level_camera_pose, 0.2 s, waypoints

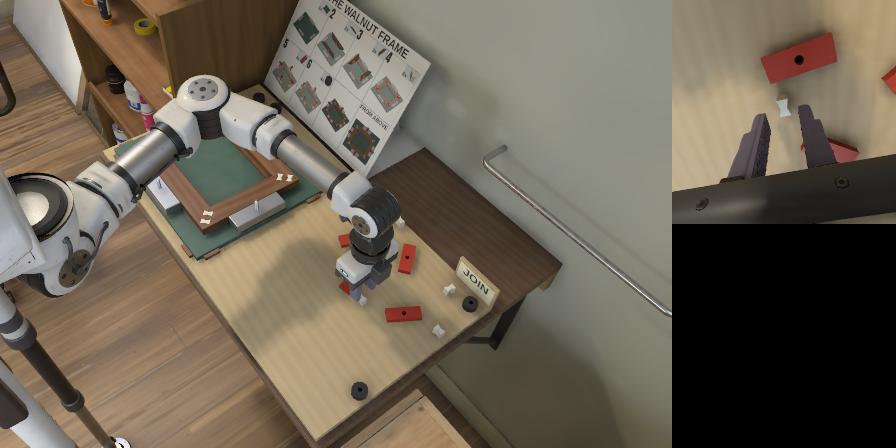R 95 963 614, 0 100 0, 74 0 67, 28. Base. Camera 1028, 4 78 62, 100 -5 0
R524741403500600500574500567028 B500500500

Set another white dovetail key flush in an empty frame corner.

R524743403
